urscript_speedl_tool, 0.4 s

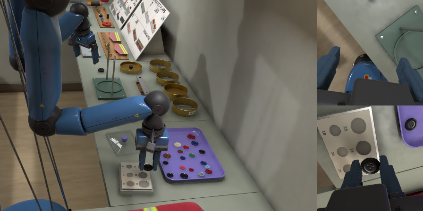R 65 794 1008, 0 100 0, 99 0 12, 31. L -229 748 1670, 14 97 22, 85 0 -53, 94. Base. Camera 870, 6 50 87, 99 -12 0

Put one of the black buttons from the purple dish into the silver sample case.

speedl(in_tool([-0.011, -0.003, 0.000, 0.00, 0.00, 0.00]), a=5) # right
rq_move(179) # right
speedl(in_tool([0.000, 0.000, 0.000, 0.00, 0.00, 0.00]), a=5) # left
rq_move(0) # left
set_base([0.000, 0.000, 0.000])
